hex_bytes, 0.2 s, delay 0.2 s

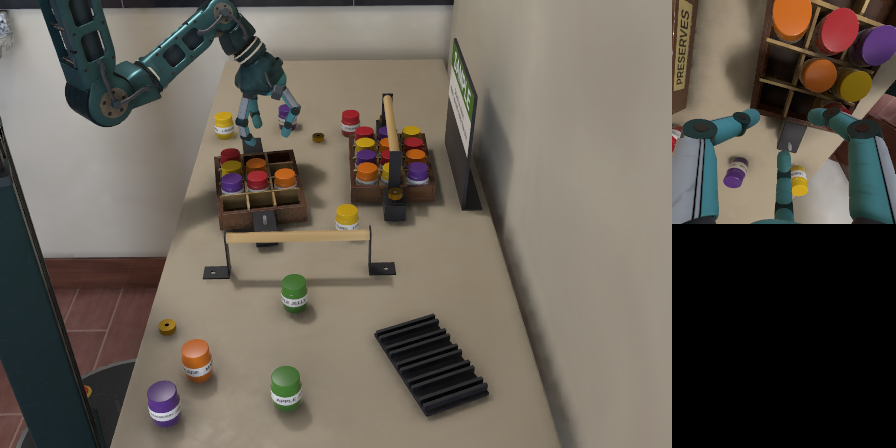R -149 697 1283, 1 100 -1, -100 1 8, 65, tips 0 -41 152, 35 20 152, -35 20 152. Base. Camera 1632, 0 59 81, 100 1 0

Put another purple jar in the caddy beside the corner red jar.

5AD7C780D8008008008F1800800800800800800800800800800800800
